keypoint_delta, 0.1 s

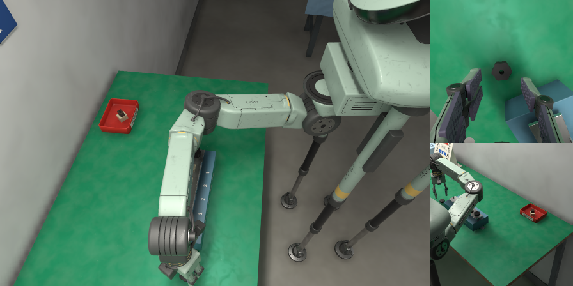R -88 783 179, 0 100 0, -81 0 58, 55. Base. Camera 857, -1 81 58, 100 2 0

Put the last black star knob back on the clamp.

R500505499500500500500500501 B500500500
